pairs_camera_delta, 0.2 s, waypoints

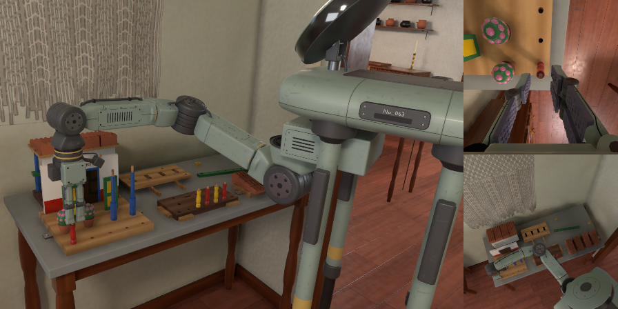R -406 147 1013, -8 94 33, 64 30 -71, 30. Base. Camera 590, 7 -94 -33

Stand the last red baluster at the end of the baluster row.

position x=-3 y=+28 z=+11 rotation rx=+0.0 ry=+0.0 rz=-0.1
